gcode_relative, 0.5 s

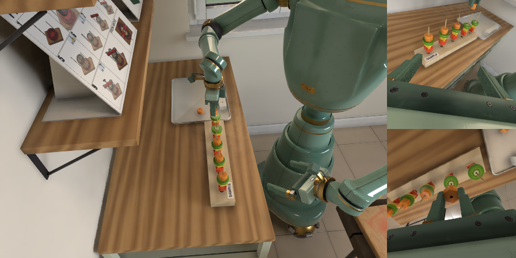R 438 -209 971, 0 0 -100, -77 -64 0, 27. L 487 162 972, 5 -89 -45, -100 -5 0, 110. Camera 986 400 1719, -41 -56 -72, -77 64 -6

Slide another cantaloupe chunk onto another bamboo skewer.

T1 G91 G1 X-7.2 Y9.1 Z-2.1 A0.0 B0.0 C-0.3 S25.5
T2 G91 G1 X0.0 Y-0.1 Z0.0
